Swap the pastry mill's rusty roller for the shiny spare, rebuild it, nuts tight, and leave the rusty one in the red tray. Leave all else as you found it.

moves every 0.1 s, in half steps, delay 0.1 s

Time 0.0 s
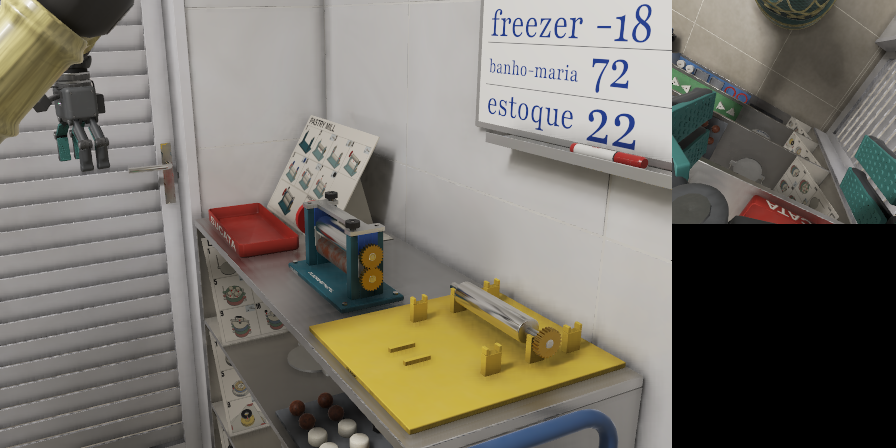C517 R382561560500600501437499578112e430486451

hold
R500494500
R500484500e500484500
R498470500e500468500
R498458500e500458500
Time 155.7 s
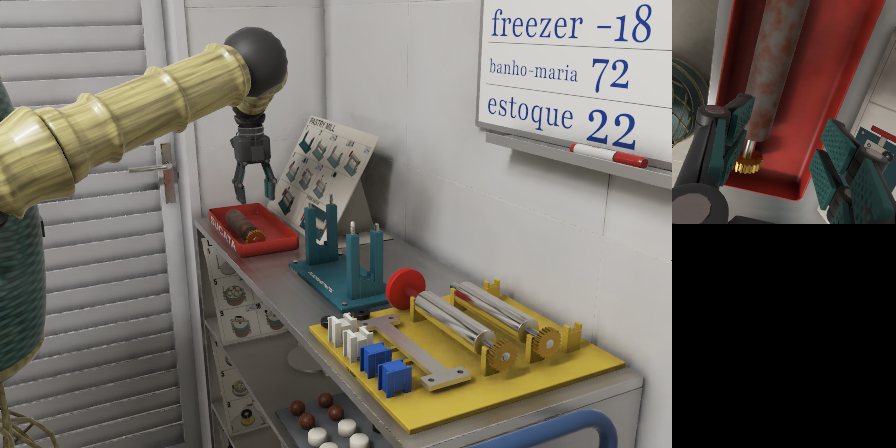C517 R456600649501600501593499538062e471513533

R565466419
R563468421
R565464419
R566464417
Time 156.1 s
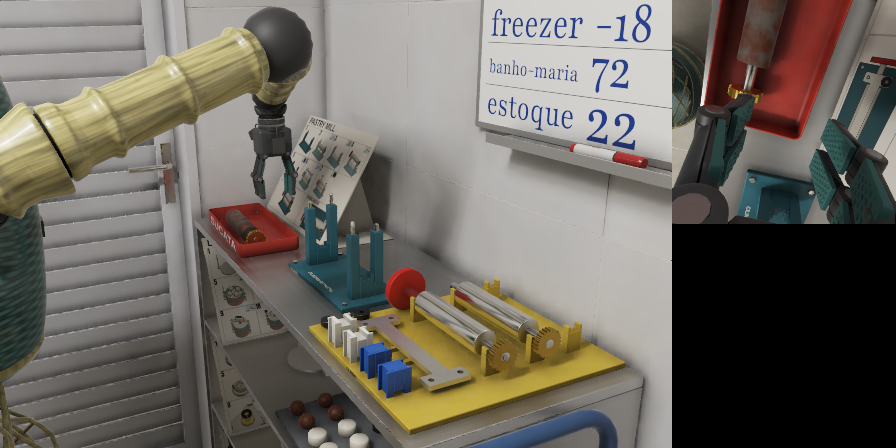C517 R470593631500600501592499539062e482506516

R566464417
R565466419
R565468421
R567474419
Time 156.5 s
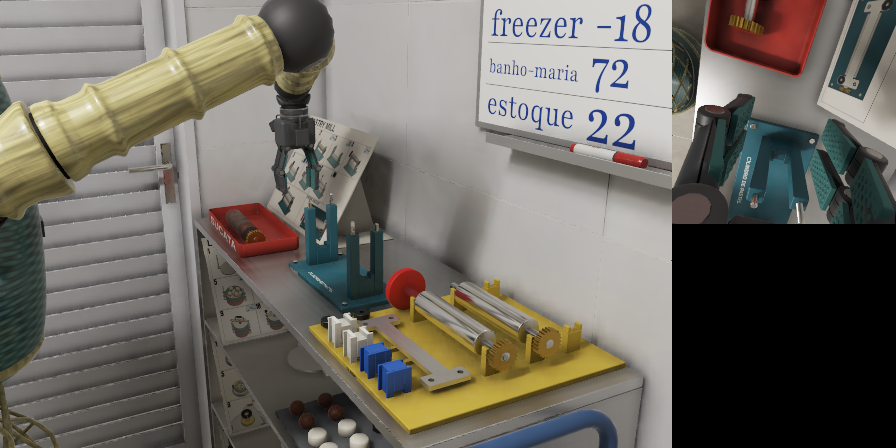C517 R485585614500600501592500539062e489501497

R568482415498498500500
R566490415
R568496417
R568502417
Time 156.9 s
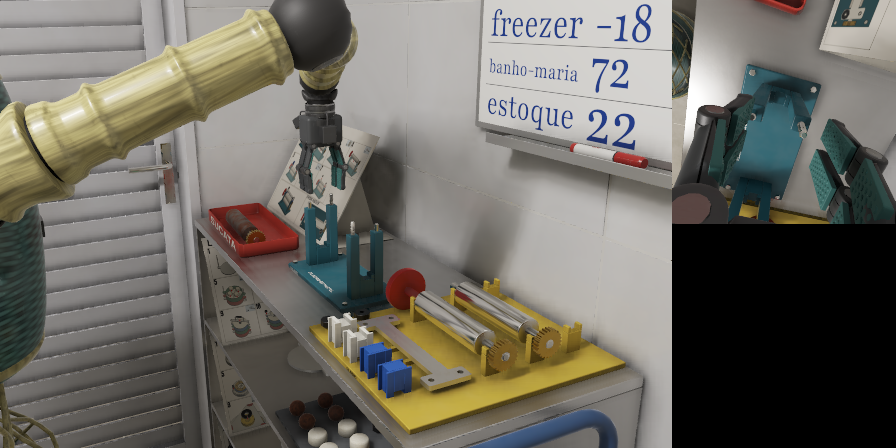C517 R499582595500600500592500540062e495500478

R570504415
R568504415
R568502417500498500500
R568504417
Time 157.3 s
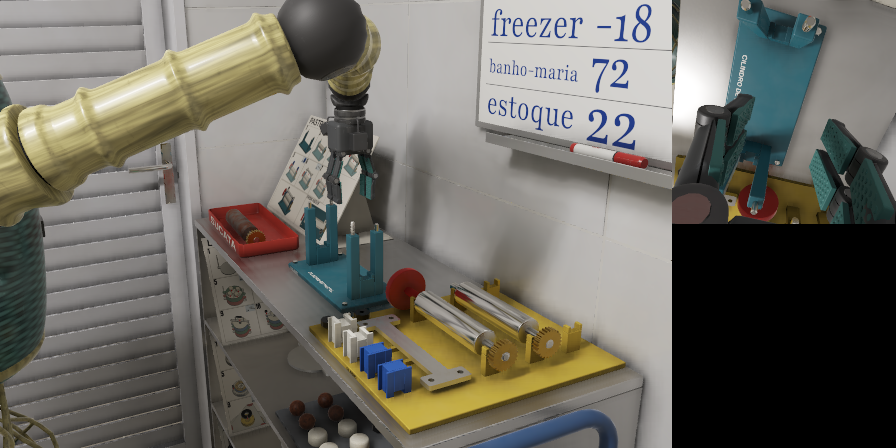C517 R514583577500600501592500540062e499502460

R568504417
R566504417
R568506417
R566510417
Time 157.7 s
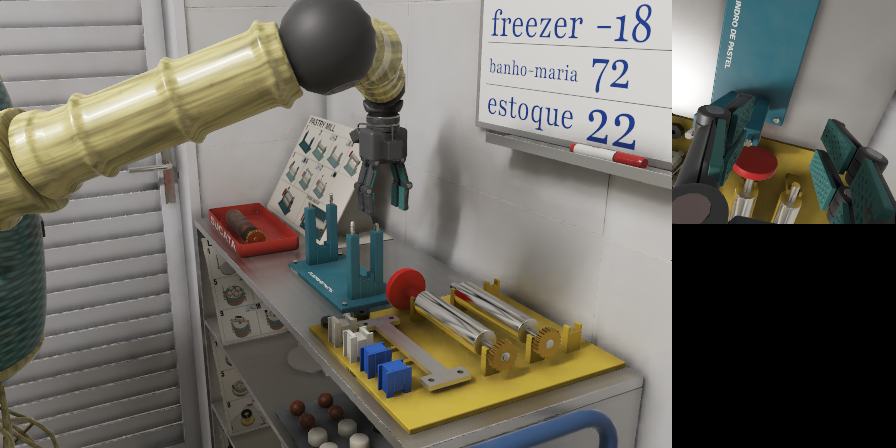C517 R530585558500600501591500540062e500505444

R566514417
R565520419498498500500
R565526421
R565530421
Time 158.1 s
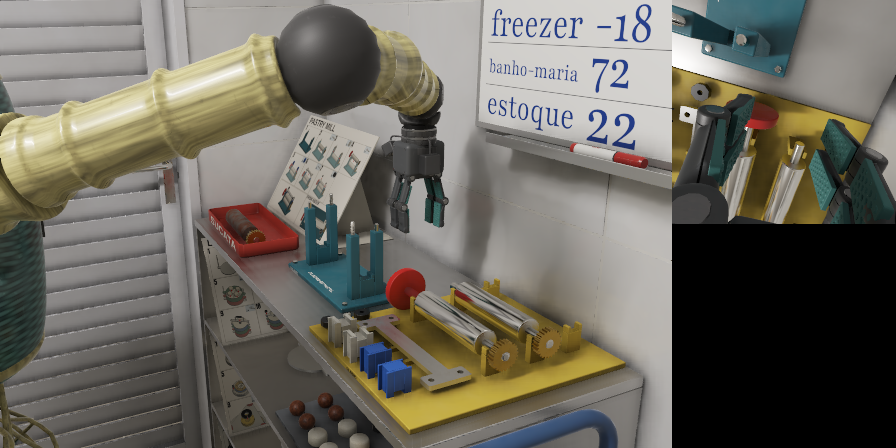C517 R544589540500600500591500541062e500509431

R563530421
R565530421
R563532421
R561532423
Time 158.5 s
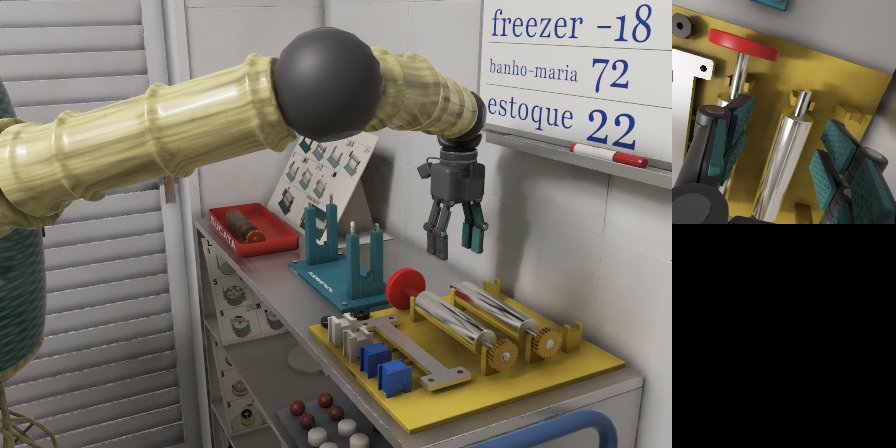C517 R559596522500600500591500541062e500515421

R559530427
R545522443
R529514463500498498500
R514506482
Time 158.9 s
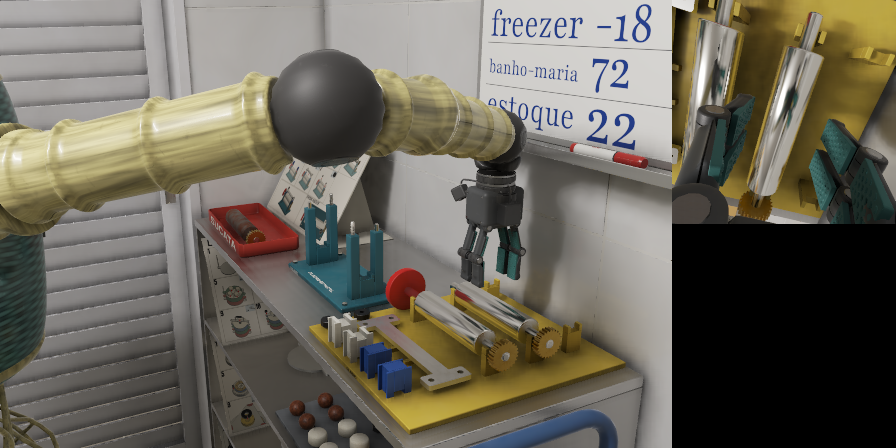C517 R569602510500600500591500542062e499519416

hold
hold
hold
hold
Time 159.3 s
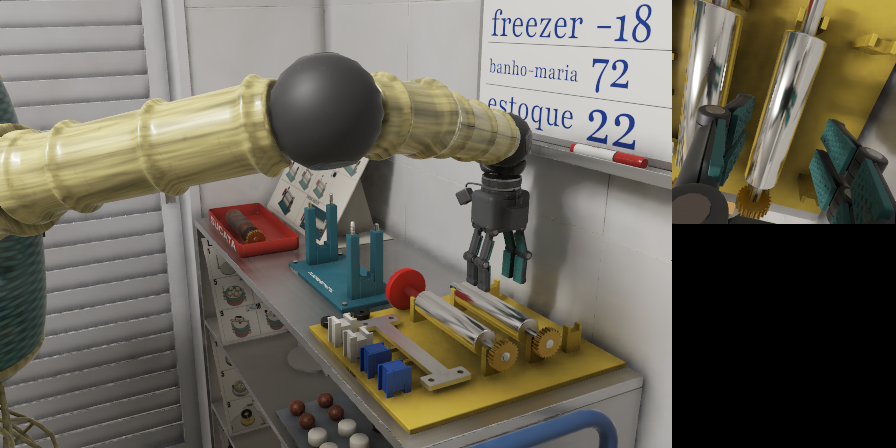C517 R570602509500600500591500542062e499519415

hold
R498498502
R496498504
hold
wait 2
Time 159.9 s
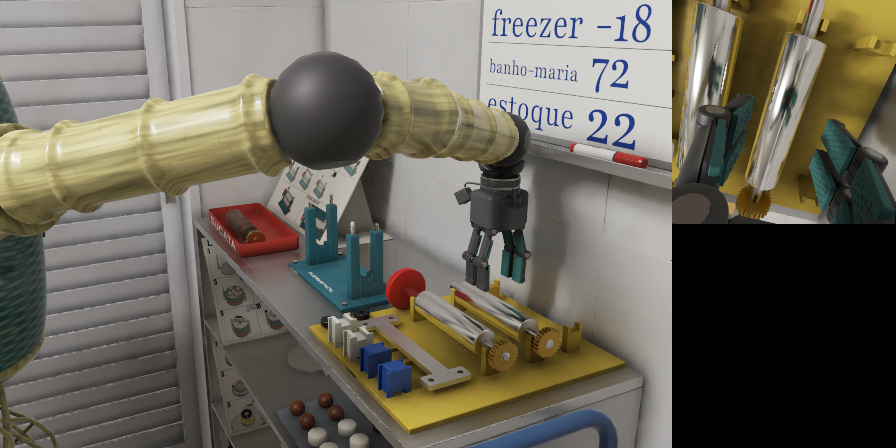C517 R569602509500600500591500542062e499519415

R500518496
R498538492500502500500
R498560494
R498570498
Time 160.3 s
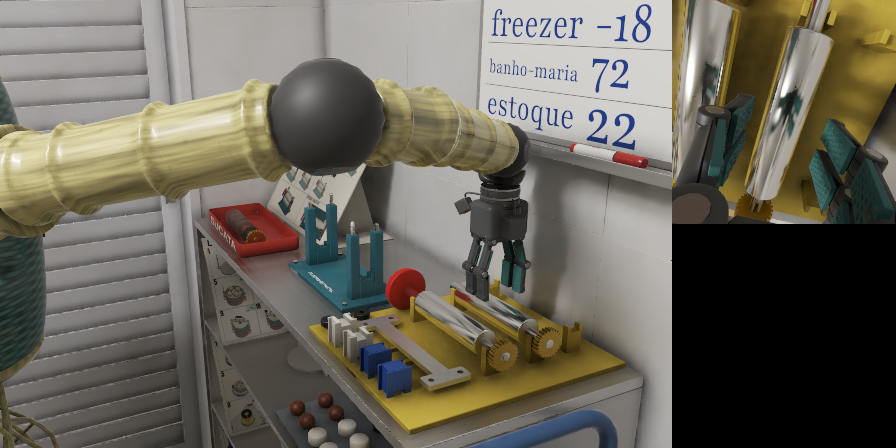C517 R569610508500600500591500541062e500522415

R500556502
R498534502
R498512500
hold
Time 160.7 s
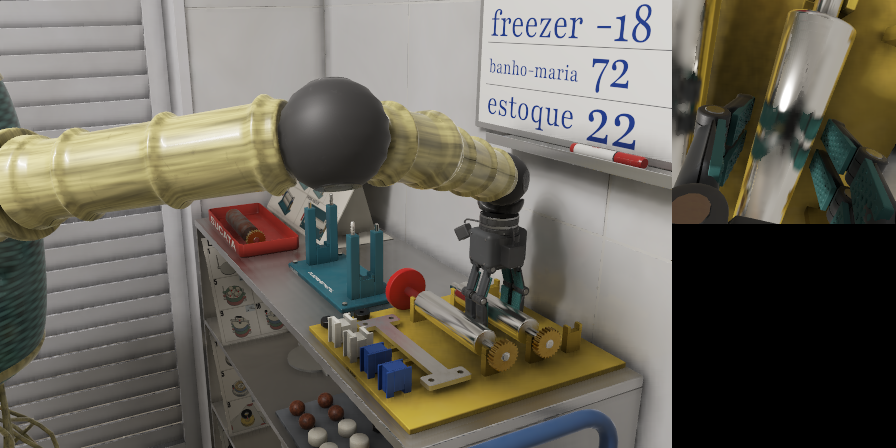C517 R569618508500600500591500541062e501525416

hold
R500500502500500500470
hold
hold
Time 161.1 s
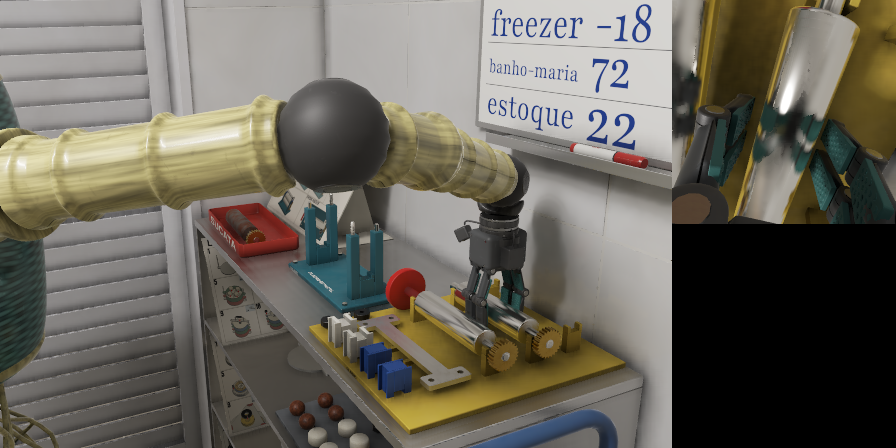C517 R569618508500600500591500541057e501525416

hold
hold
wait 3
R498482500
R498464500
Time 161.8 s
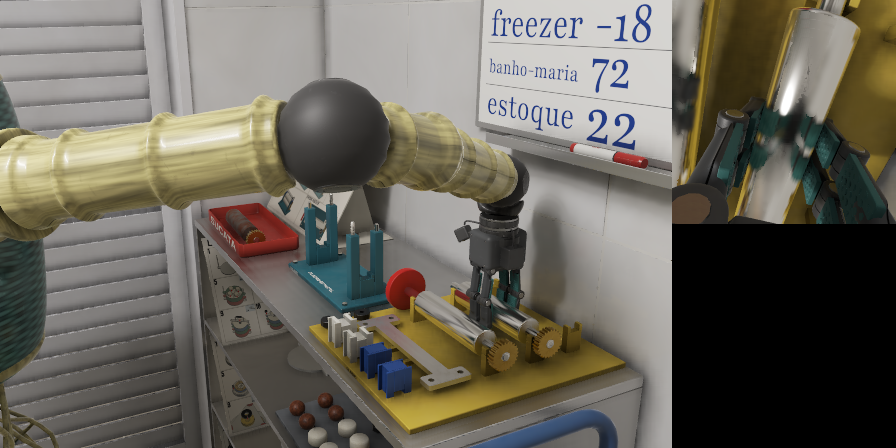C517 R569618508500600500591500541043e501525416

R498450502
R498444502
R498460502
R498482502
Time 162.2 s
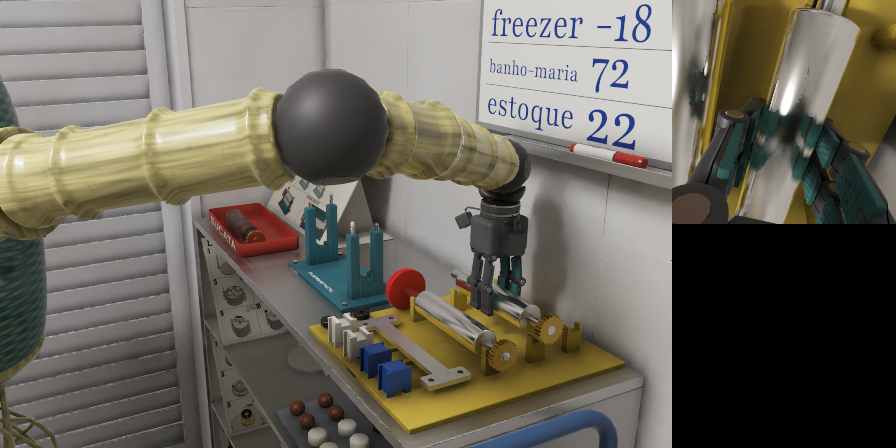C517 R570610508500600500591500541043e500522415

hold
hold
R496474504
R490454510
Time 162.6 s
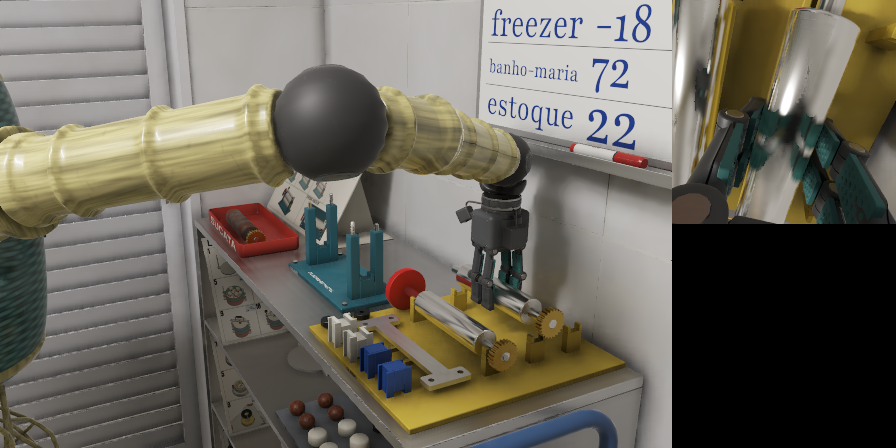C517 R570610508500600500591500541043e500521415

R472440527e498482504
R453438547e498476512
R439446563
R431452573
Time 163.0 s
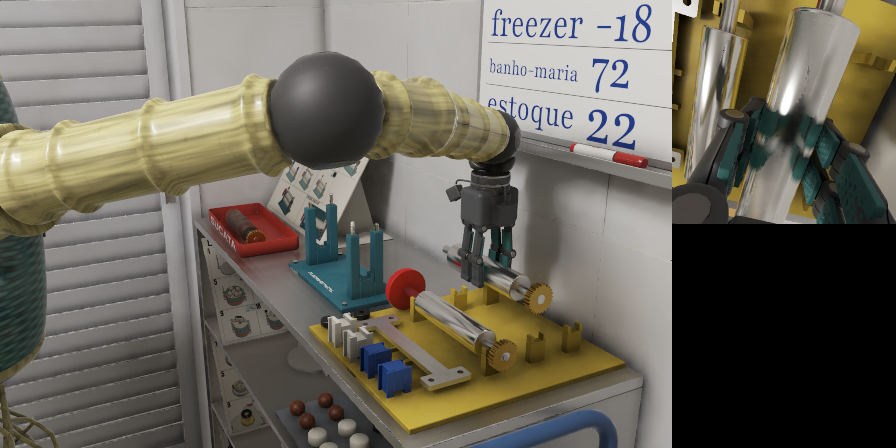C517 R563599515500600500591499541043e499516417

R429456573
R429456573
R429456573
R427458575
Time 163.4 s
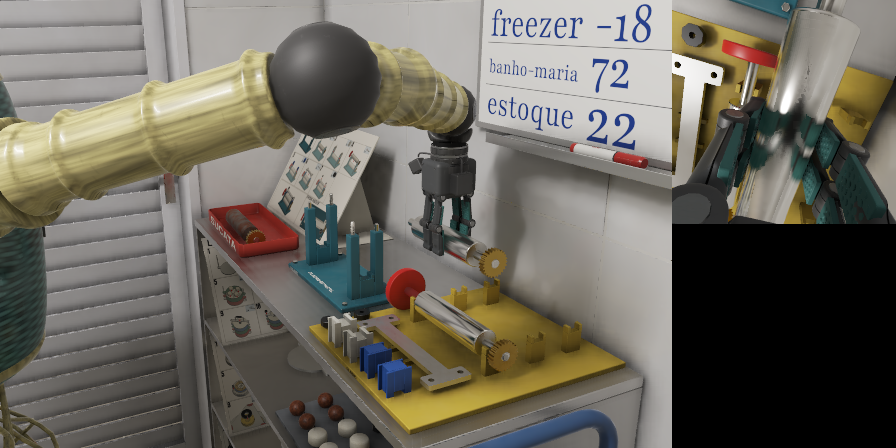C517 R548590531500600500591500541043e499509425

R427460575
R427462575
R427464577
R427468575
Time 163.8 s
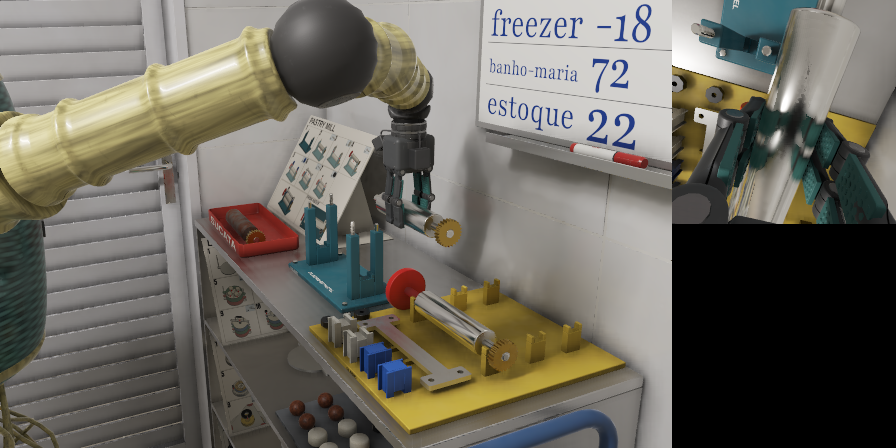C517 R532583547500600500591500541043e498503436

R429470575
R427470577
R427470575
R431476571e495486562
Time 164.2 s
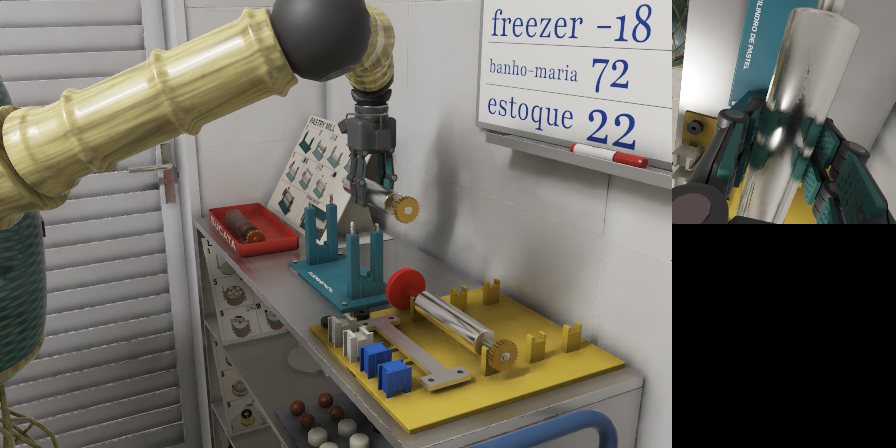C517 R516577564500600500591500541043e497497449

R443496557
R461520541
R480534520
R494534504
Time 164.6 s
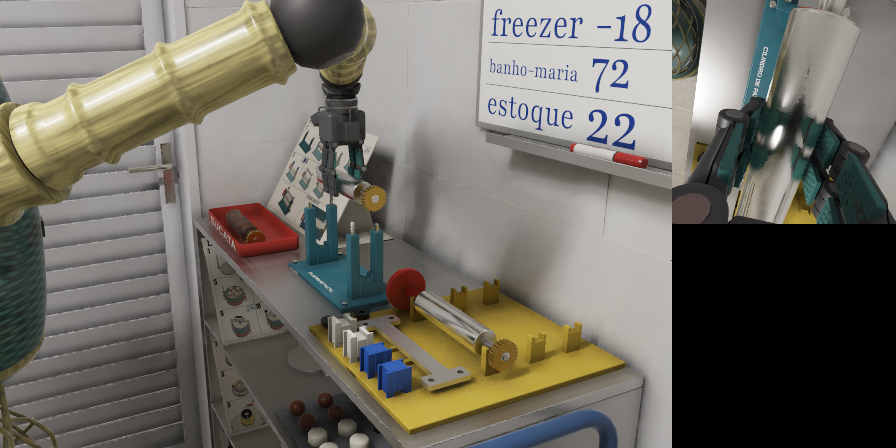C517 R505579575500600500591500541043e497498459

R500520498
R500502498
hold
hold
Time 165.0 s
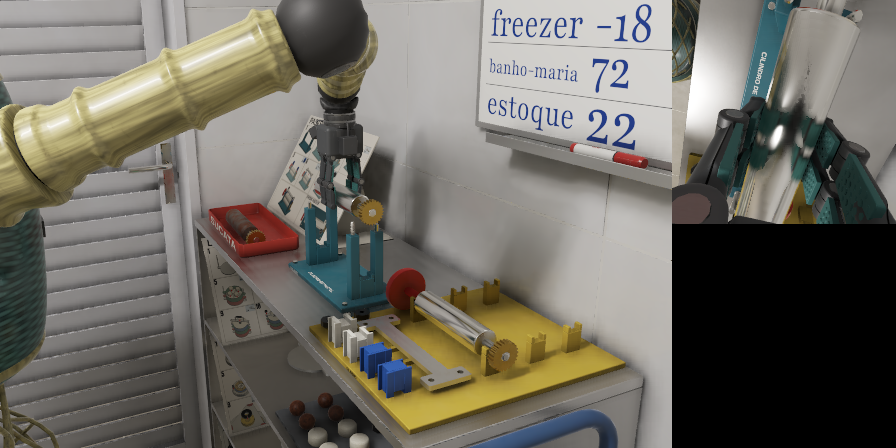C517 R505584575500600500591500541043e498500459

hold
hold
R500494498
hold
R498494498
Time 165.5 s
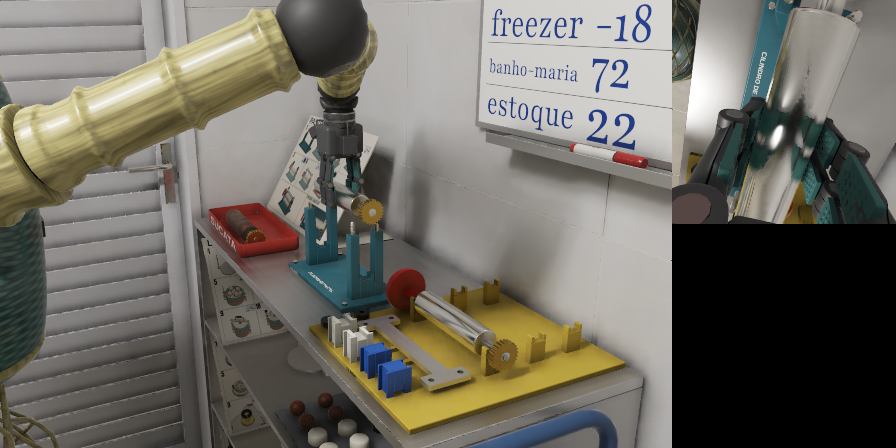C517 R505584575500600500591500541043e498500458

hold
hold
hold
R498510500
R498528500
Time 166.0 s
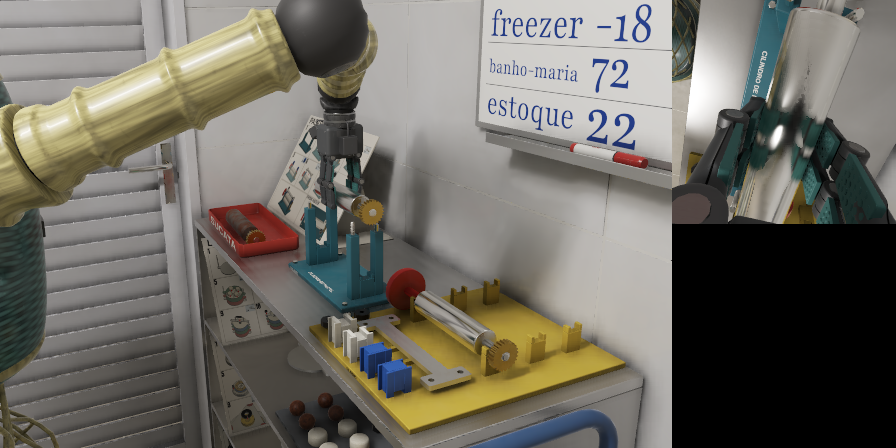C517 R505585575500600500591500541043e498500459

R498548500
R498558500
R498564500
R498564500
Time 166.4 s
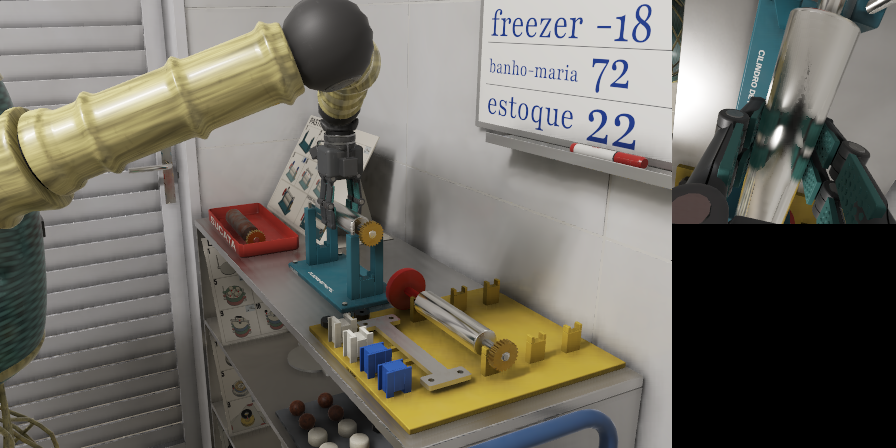C517 R505598575500600500591500541043e500506461

R498564500
R498560500
R498550498
R498534500
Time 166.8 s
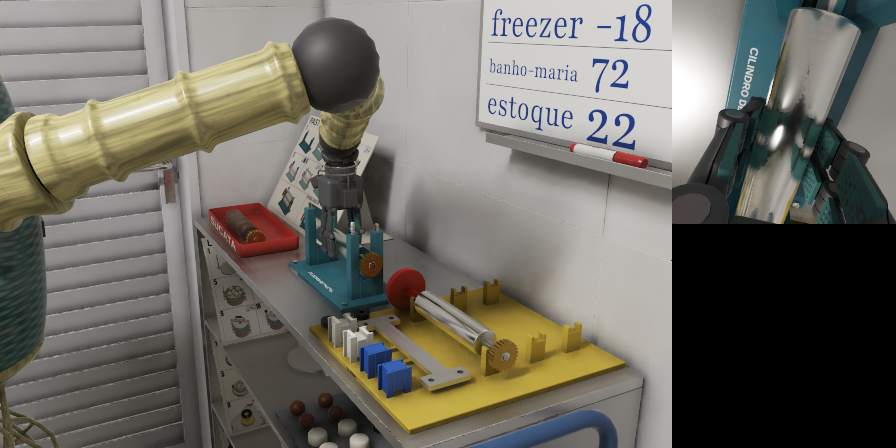C517 R505613575500600500591500541043e502512463

R496522500
R498514500
R498504500
hold
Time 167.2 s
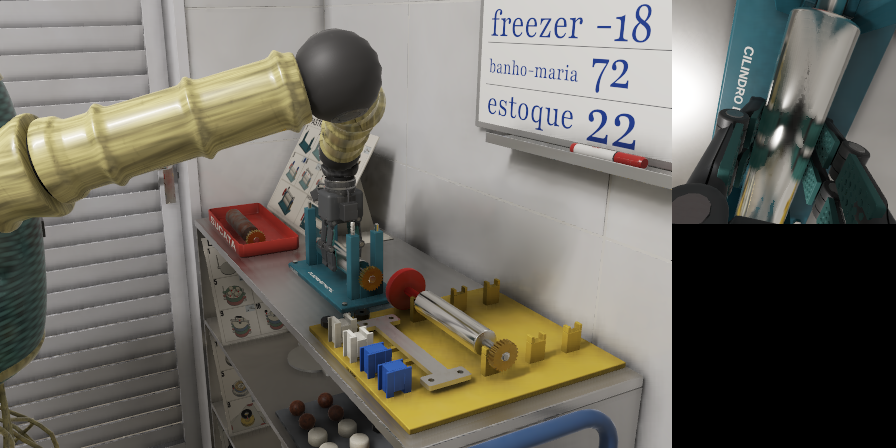C517 R505617575500600500591500541043e502515464

hold
R498502500500500500519
hold
hold
hold
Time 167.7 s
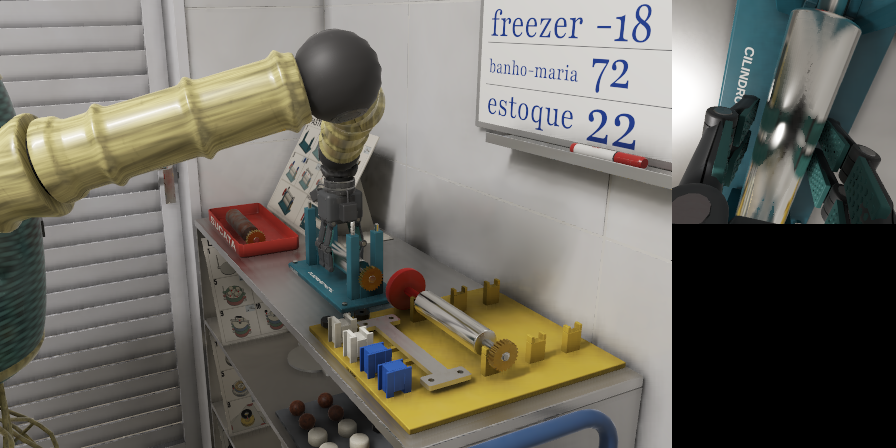C517 R505617575500600500591500541062e502515464

R500490500
R500472500
R500448500500500500482
R500426500
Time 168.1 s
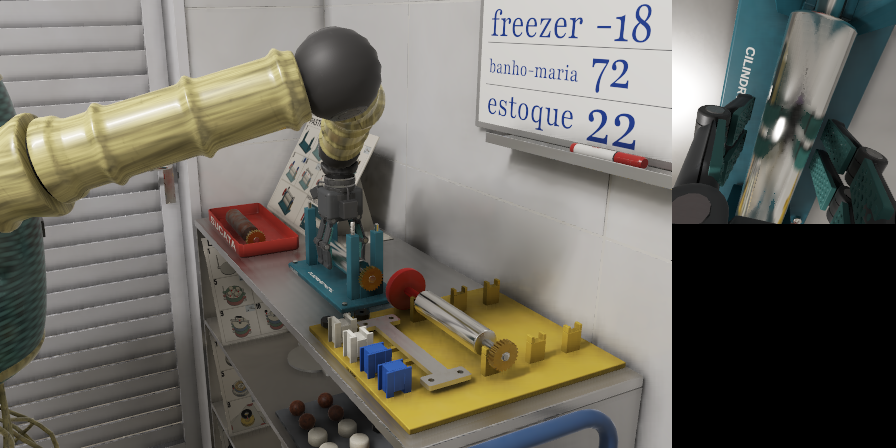C517 R505613575500600500591500541062e502512463

R498422496
R500430490498504500500
R500442478498512500500
R501444466500524500500
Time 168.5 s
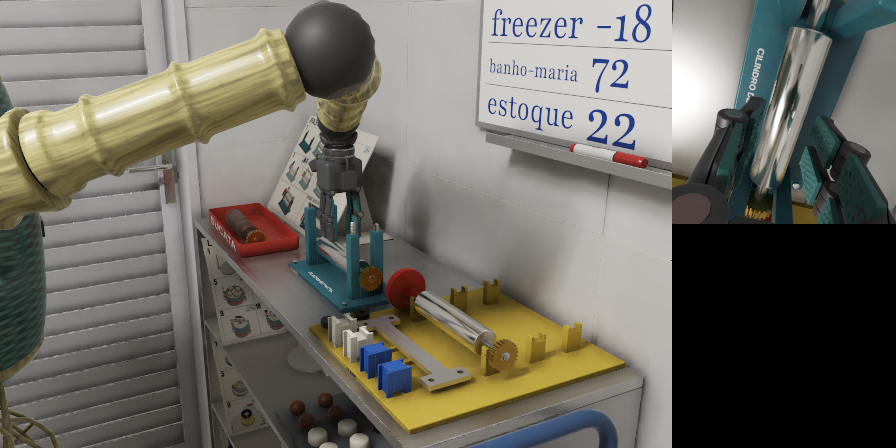C517 R505598573500600500592500539044e499504458

R499442452500532502500
R497440442500536502500
R497450444498534500500
R499466450498530500500
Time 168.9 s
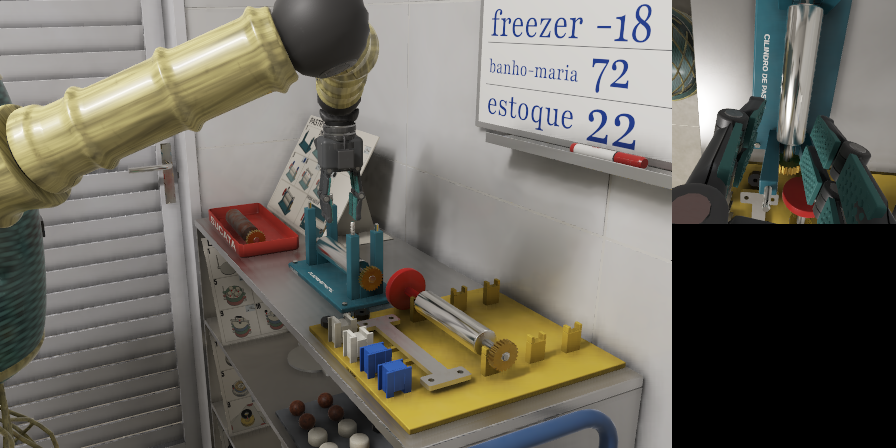C517 R505585562500600501599500516044e497496446

R499480454498530500500
R501488452500534500500
R499496446500536500500
R499502442500536500500
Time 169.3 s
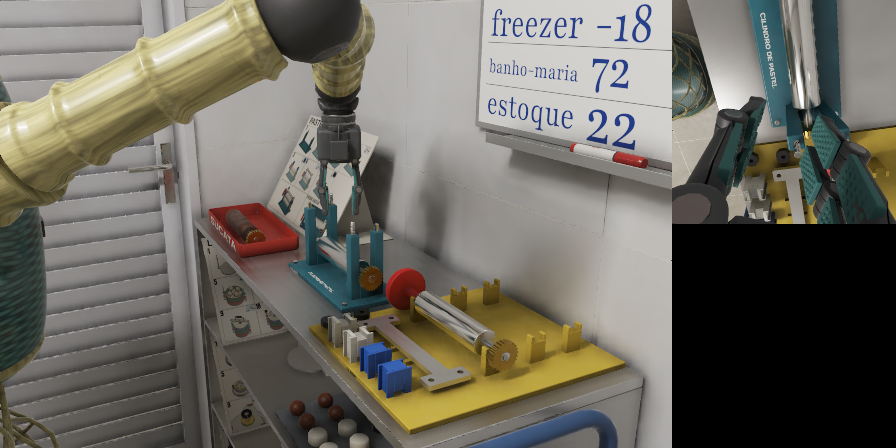C517 R505581552500600501600500492044e494493435

R499508444498536500500e493504448
R497516446498534502500e495508452
R499524444500534502500
R499528442500536500500
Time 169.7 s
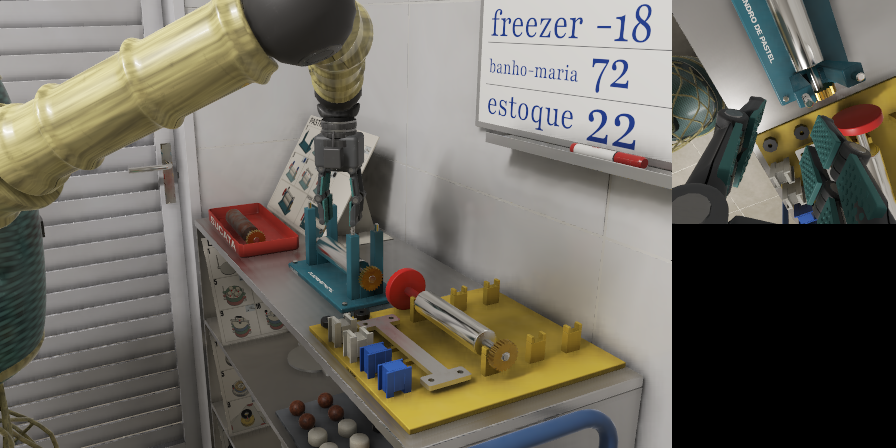C517 R505584539500600500594500465044e493494423

R497532442500538500500
R497536442498538500500
R497536442498536500500
R499536442500536500500
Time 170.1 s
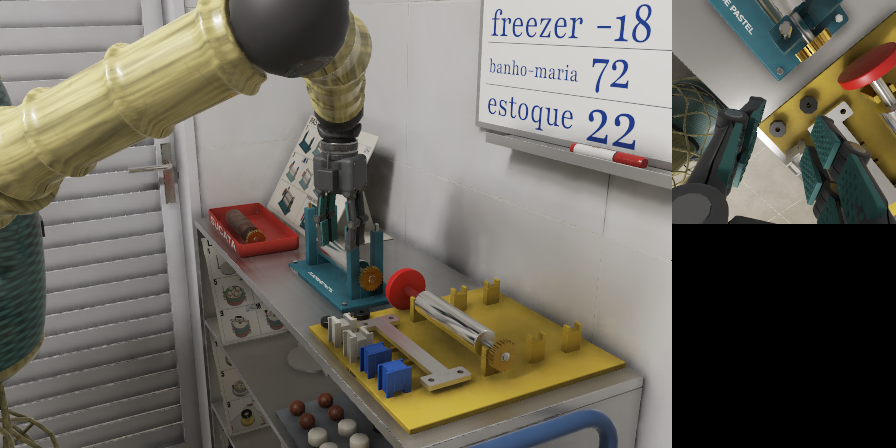C517 R504592526500600500580500440044e491497412

R499536442500536500500
R499536442498536500500
R499536442498536500500
R497536444500536500500e487526448
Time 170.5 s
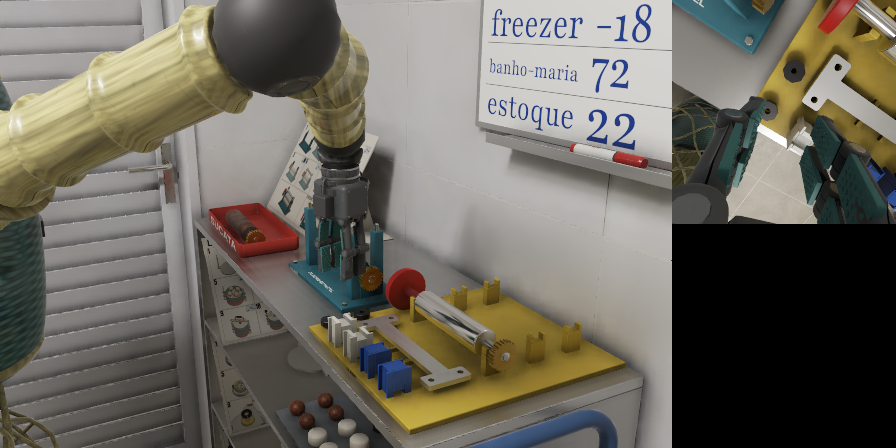C517 R504600513500600500560500420044e488500401

R497530450500532500500e489526454
R499520464500522500500
R498512482498512500500
R498504494498506500500
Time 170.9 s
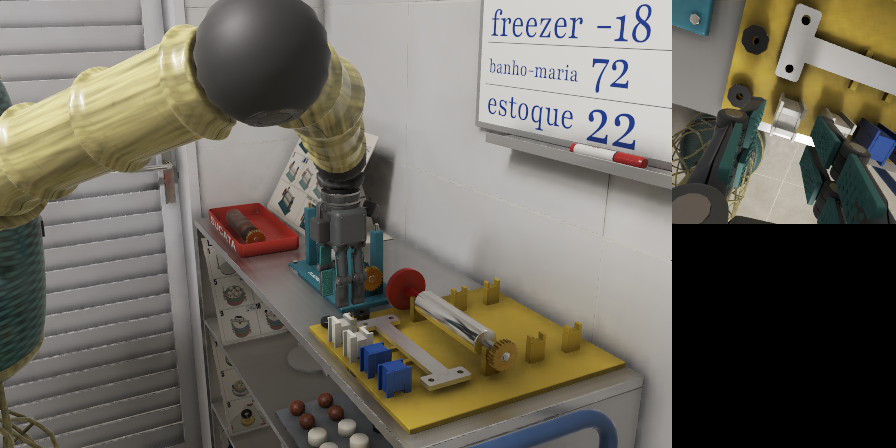C517 R504606503499600501543501410044e486505393

hold
hold
hold
R500514502
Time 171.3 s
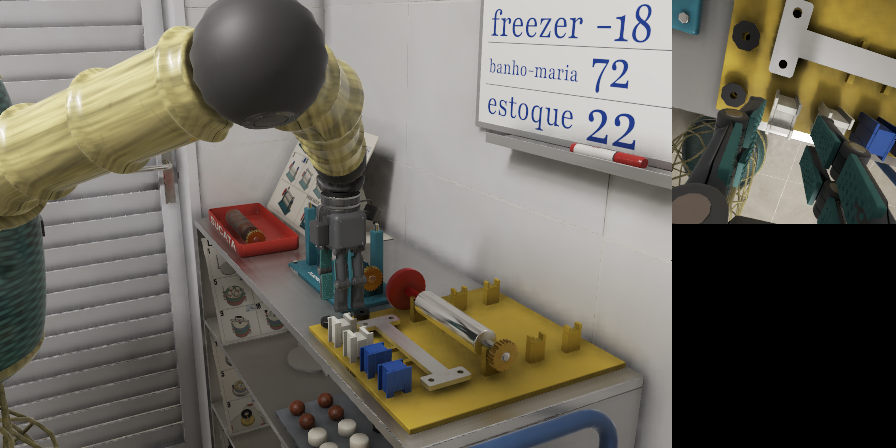C517 R504606503499600500541500409044e486505393

R500528504
R498542504
R498550502
R500542500
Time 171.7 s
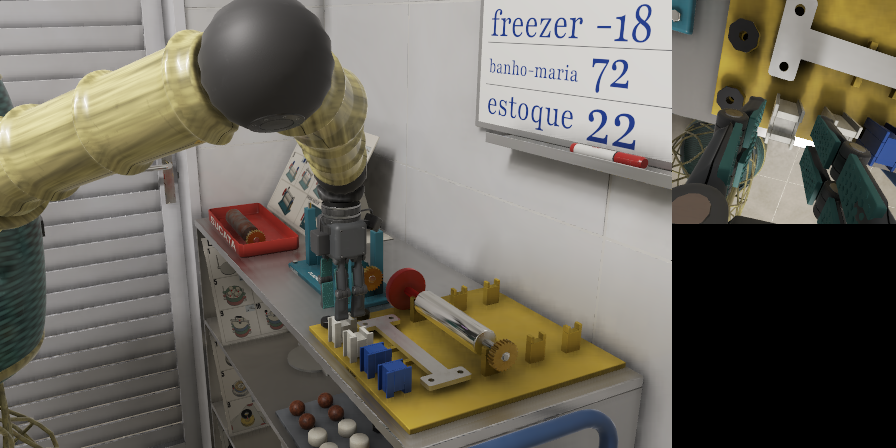C517 R504613504499600500541500409044e488507396

R500524500
R498508500
R498502500
hold
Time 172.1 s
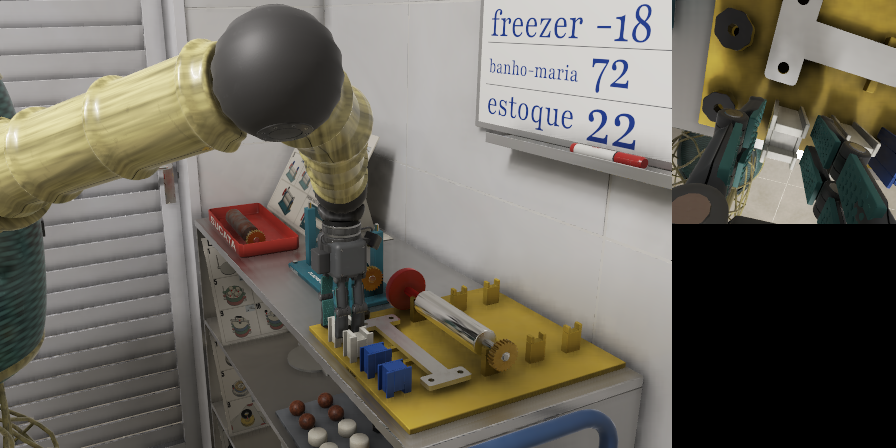C517 R504618503499600500541500409044e489508397

R500500502500500498474
hold
hold
hold
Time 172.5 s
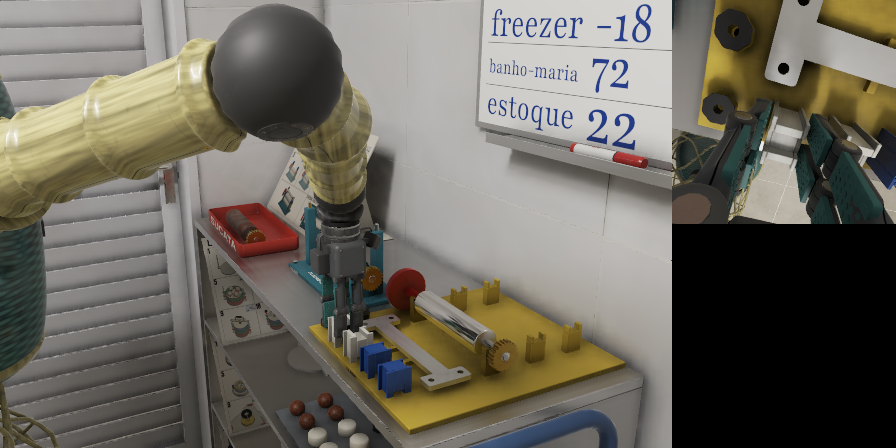C517 R504619504500600500541500409028e489508397

hold
hold
R500486500
R500472500
R498466500
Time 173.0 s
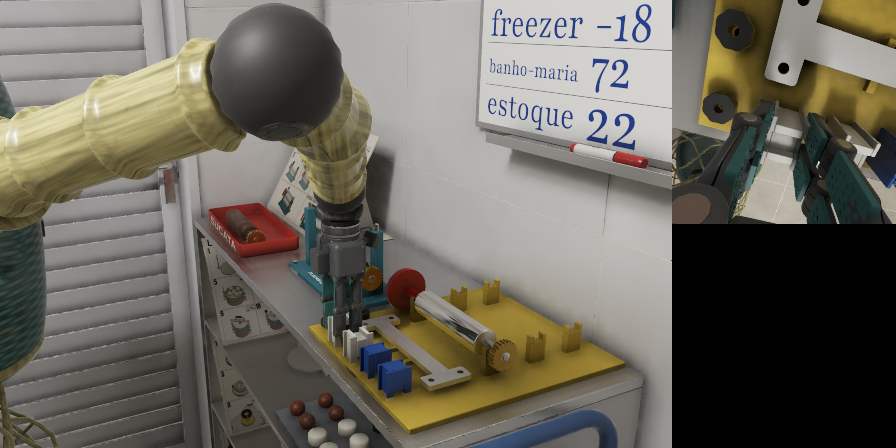C517 R504617503500600500541500409028e488507396

R498468500
R500480502
hold
hold
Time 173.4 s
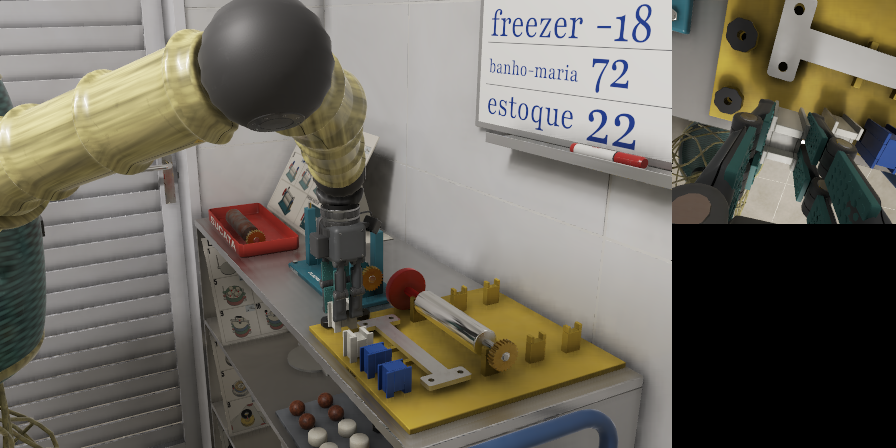C517 R504611503500600500541500409028e487505395

R498500500
hold
hold
R498490516
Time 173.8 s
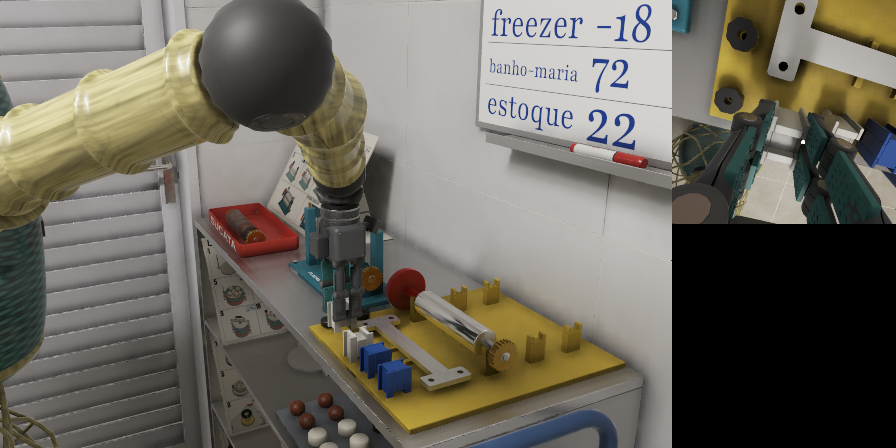C517 R504611503500600500541500409028e487505395

R495476534
R495460560
R493448580e515468566
R490440590
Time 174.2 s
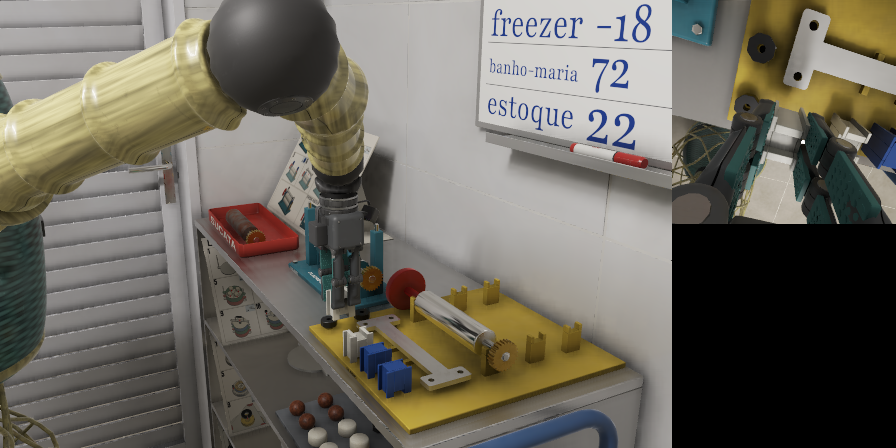C517 R503605513500600500541500409028e490500406

R490440590
R490440590
R490440592
R490444592
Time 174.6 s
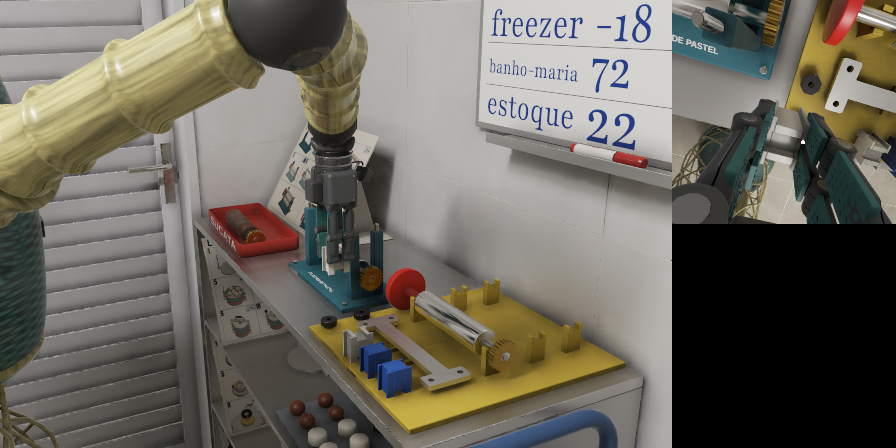C517 R501592532500600499541499409028e491491424

R490448596
R490456598
R490460600
R488466602
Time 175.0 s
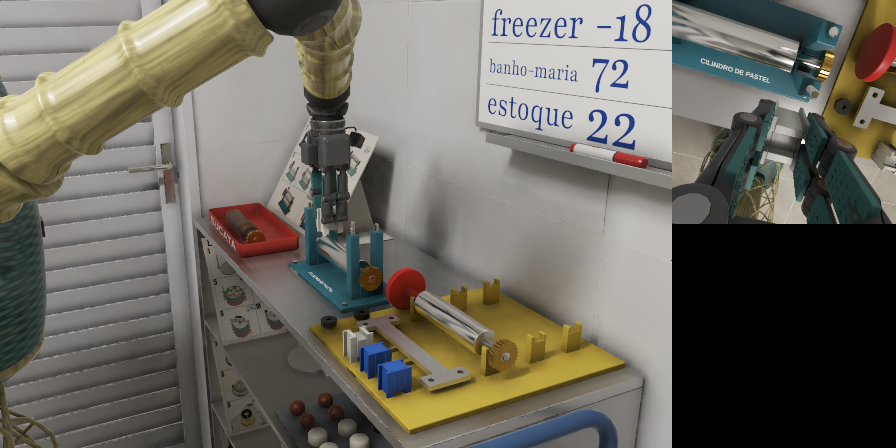C517 R499581554500600499542499409028e491485443

R488470602
R488472604
R490472606
R490472606
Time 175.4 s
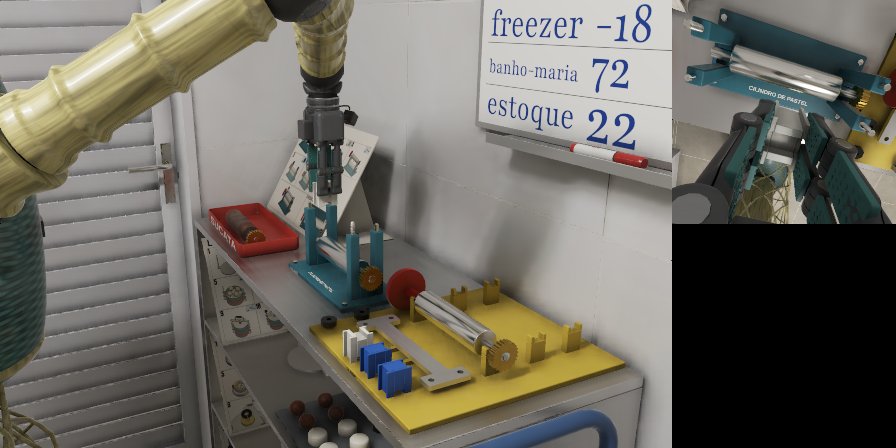C517 R497574576500600499542499409028e489483465

R490476602
R490494586
R493516562
R497542534
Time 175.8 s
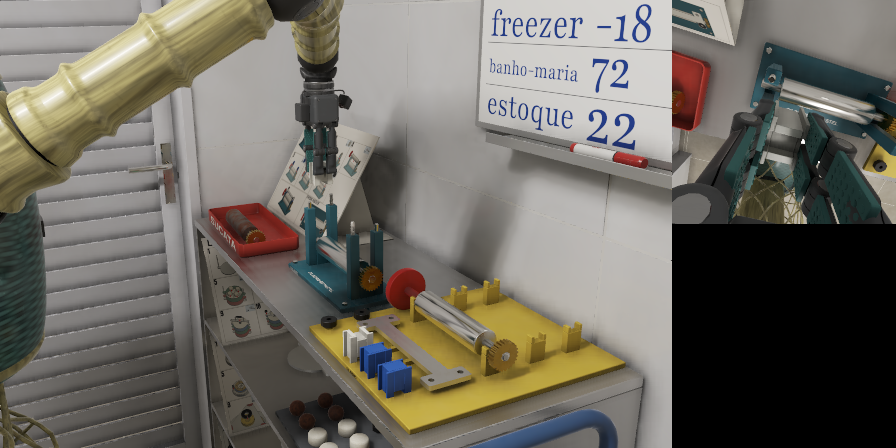C517 R494571596500600499541499409028e486485482

R500560512
R500554500
R498538498e512522500
R498518500
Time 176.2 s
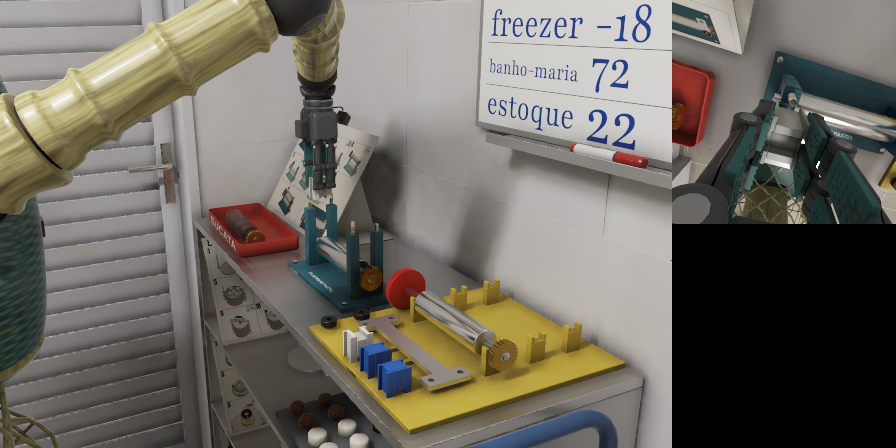C517 R494582599500600500541500409028e488490485

hold
hold
R500500498
hold
hold
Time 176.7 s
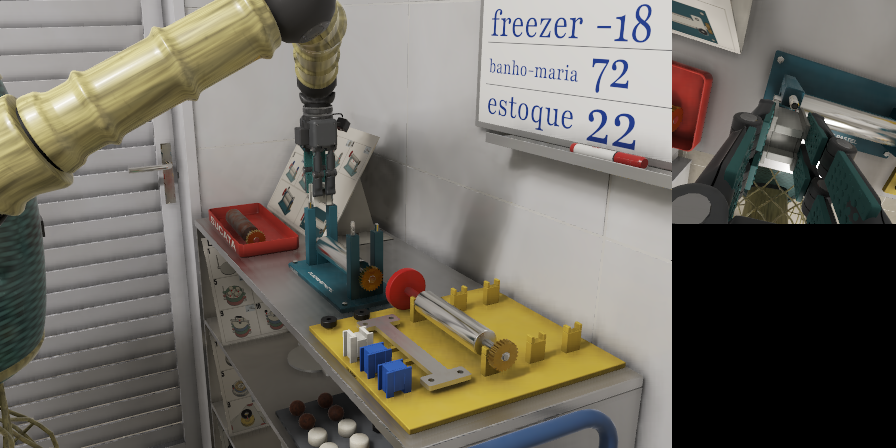C517 R494584599500600500541500409028e489491485

R500500500
R500502500
R500508498
R500510498
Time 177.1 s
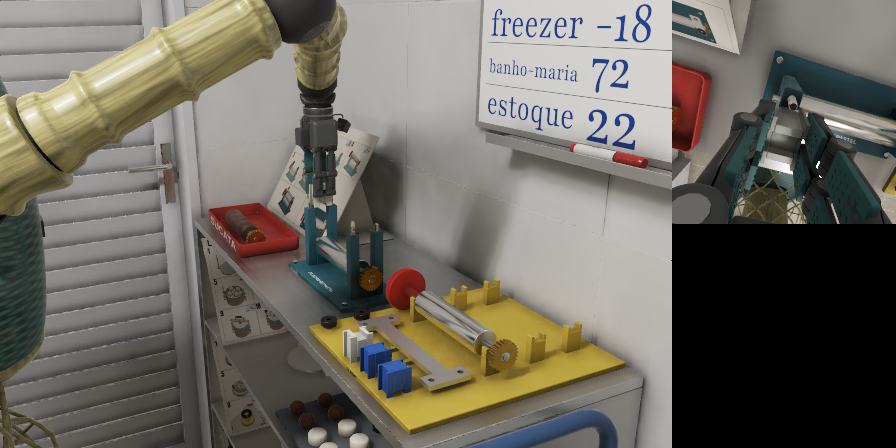C517 R494585599500600500541500409028e489491485

R500508500
hold
hold
hold
R498516500
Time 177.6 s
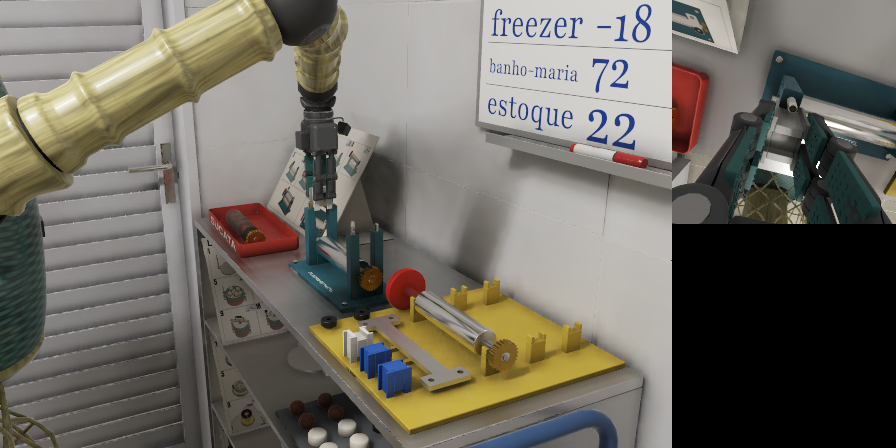C517 R494586599500600500541500409028e489491485

R498534500
R500552500
R500562500
R498564500
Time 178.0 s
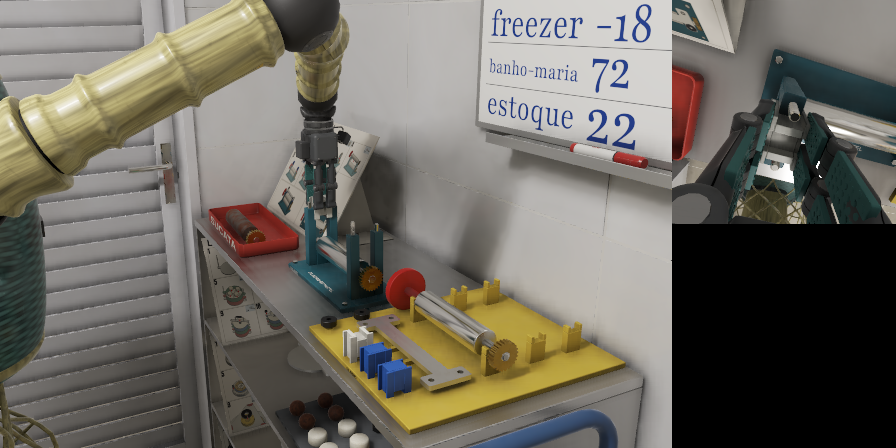C517 R494595599500600500542500409028e491496488

R498558500
R498542500
R498526500
R500510500
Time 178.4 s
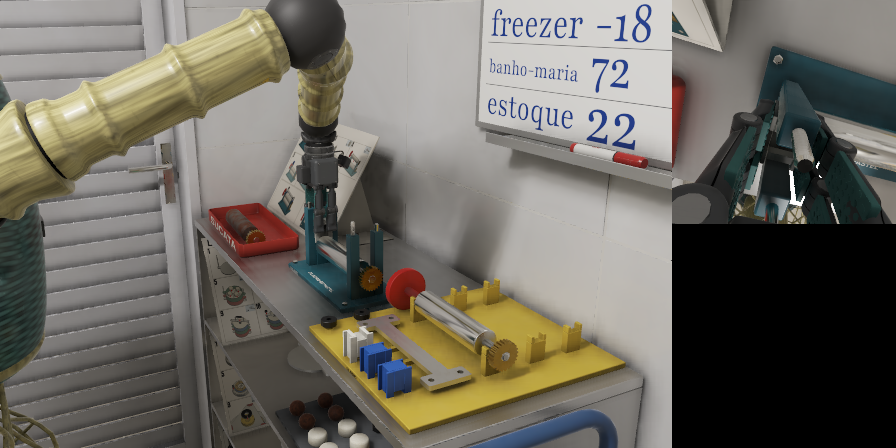C517 R494606599500600500541500409028e492501490

hold
hold
R500502500500500500516
hold
